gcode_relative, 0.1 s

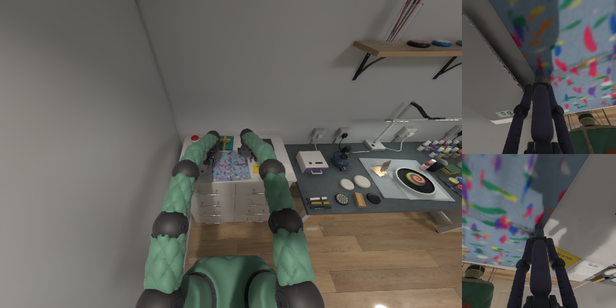R 737 -142 22, 0 -10 -99, 89 -45 5, 28. L 723 105 22, -1 10 -99, 5 -99 -10, 28. Camera 58 -3 859, 67 -2 -74, -3 -100 0

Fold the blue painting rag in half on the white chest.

T1 G91 G1 X-0.3 Y-0.1 Z-1.9
T2 G91 G1 X-0.5 Y0.3 Z-2.3
